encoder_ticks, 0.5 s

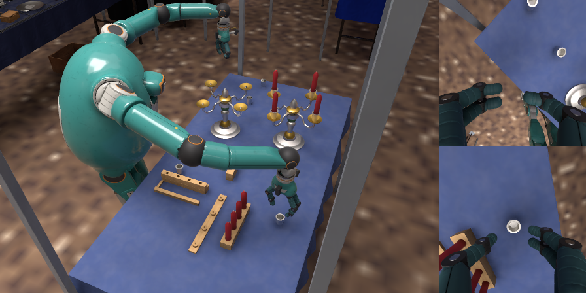R joints 62 69 -62 55 -89 78 -129, 506 -538 852, 0 0 -100, 60 -80 0, 51, tips 0 -35 146, 12 33 146, -12 34 146. L joints 76 65 -60 69 -91 92 -63, 545 389 966, 0 0 -100, 12 -99 1, 30, tips 0 24 129, 12 -23 130, -12 -23 130. Torso joints 487. Base. Camera 98 -1309 1883, 18 73 -66, 97 -25 -2
2749,2835,1341,2669,1032,2931,577,51,0,-35,146,12,33,146,-12,34,146,2911,2791,1360,2839,1008,3093,1334,30,0,24,129,12,-23,130,-12,-23,130,487,0,0,2048

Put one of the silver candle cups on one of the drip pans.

2728,2808,1337,2640,1028,2900,565,52,0,-35,146,12,34,146,-12,34,147,2911,2791,1360,2839,1008,3093,1334,30,0,24,129,12,-23,130,-12,-23,130,487,0,0,2048
